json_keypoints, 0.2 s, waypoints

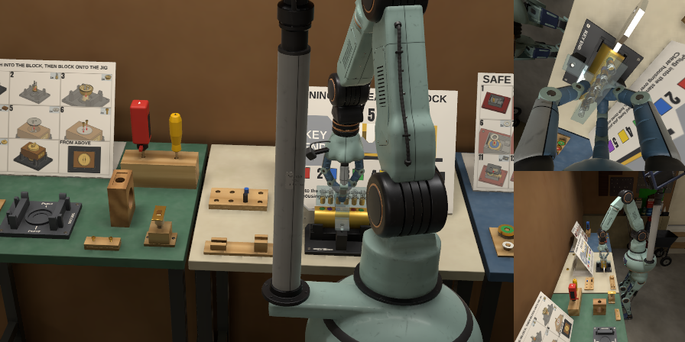R 337 96 124, -7 -1 -100, 100 1 -7, 17, tips 0 -24 147, 7 11 142, -7 10 142. Base. Camera -1268 193 1163, 85 5 -53, 7 -100 1
{"arm": {"points": [344.5, 96.3, 243.5, 318.1, 95.3, 125.0, 355.0, 95.7, 122.6], "thumb": [0.0, -24.2, 147.2], "index": [6.9, 10.5, 142.4], "middle": [-7.2, 10.5, 142.2]}, "base": [0.0, 0.0, 0.000]}

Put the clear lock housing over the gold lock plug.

{"arm": {"points": [345.9, 95.8, 241.4, 325.9, 94.7, 122.5, 348.2, 95.2, 120.9], "thumb": [0.0, -10.7, 141.7], "index": [6.2, 3.7, 140.3], "middle": [-6.2, 3.7, 140.2]}}
